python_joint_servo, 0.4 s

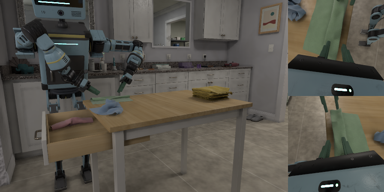R joints 128 -11 -142 112 155 37 115, 352 157 807, 18 80 -57, 95 1 31, 36. L joints 76 92 -84 126 102 -30 100, 354 317 809, 25 -57 -78, -95 0 -30, 36. Torso joints 406. Base. Camera 1630 -150 1017, -87 45 -18, 46 89 -1
right.servo_j([2.237, -0.190, -2.486, 1.954, 2.706, 0.653, 2.003])
right.gripper.move(0.036)
left.servo_j([1.320, 1.600, -1.463, 2.201, 1.780, -0.532, 1.746])
left.gripper.move(0.036)
torso.move(0.406)
base.move(0.000, 0.000, 0.000)

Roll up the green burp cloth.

right.servo_j([2.162, -0.209, -2.483, 1.910, 2.757, 0.685, 1.898])
left.servo_j([1.281, 1.552, -1.498, 2.228, 1.553, -0.445, 1.918])
